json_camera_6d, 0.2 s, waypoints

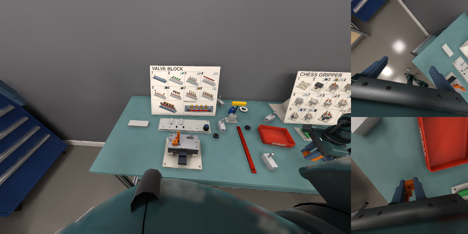R 596 168 530, 0 71 71, 27 -68 68, 22. L -460 -23 284, -13 53 84, 87 -35 35, 110. Base. Head -10 45. Camera 1394, 0 -71 -71
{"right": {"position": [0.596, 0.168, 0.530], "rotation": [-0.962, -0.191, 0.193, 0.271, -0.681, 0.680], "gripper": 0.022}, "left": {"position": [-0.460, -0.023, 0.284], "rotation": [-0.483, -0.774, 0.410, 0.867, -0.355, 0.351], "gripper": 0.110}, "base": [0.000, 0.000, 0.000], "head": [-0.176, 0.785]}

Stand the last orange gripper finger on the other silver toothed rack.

{"right": {"position": [0.553, 0.150, 0.520], "rotation": [-0.994, 0.079, -0.077, -0.110, -0.703, 0.703], "gripper": 0.000}, "left": {"position": [-0.459, -0.023, 0.284], "rotation": [-0.483, -0.774, 0.411, 0.867, -0.355, 0.350], "gripper": 0.110}, "base": [0.000, 0.000, 0.000], "head": [-0.175, 0.785]}
